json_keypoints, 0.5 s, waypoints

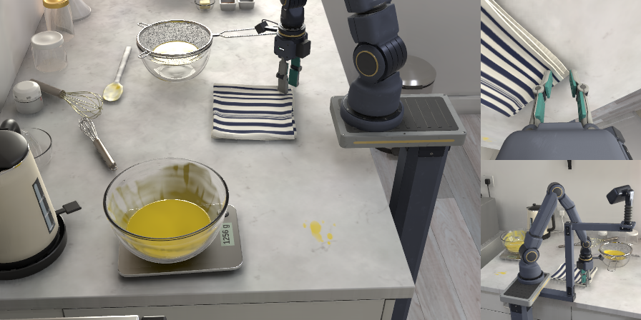R 258 -240 24, 0 0 -100, -68 -73 0, 31. Camera 441 1156 879, -4 -79 -62, -100 4 0
{"arm": {"points": [257.9, -240.7, 144.2, 275.6, -221.5, 24.3, 240.6, -259.1, 24.1]}}

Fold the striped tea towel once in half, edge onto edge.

{"arm": {"points": [257.6, -241.0, 144.2, 265.1, -233.1, 24.2, 251.0, -247.8, 24.1]}}
